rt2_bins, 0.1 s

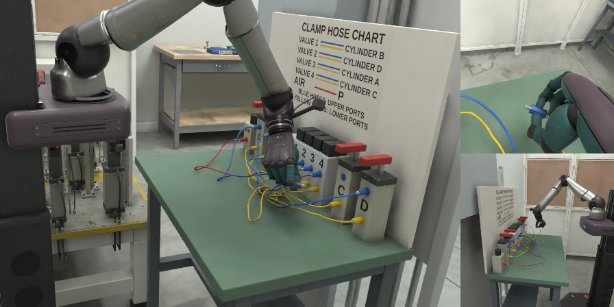R 477 -291 980, 27 -24 -93, -73 -68 -4, 0, tips 18 36 106, 19 57 108, 7 45 63, -11 42 56, -22 42 51. Base. Camera -162 -1027 1393, 49 81 -33, 86 -50 7

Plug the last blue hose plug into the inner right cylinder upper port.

0 136 127 129 144 116 144 255 128 128 128 128 128 128 128 128 128 128 128 128 128 128 128 128 128 128
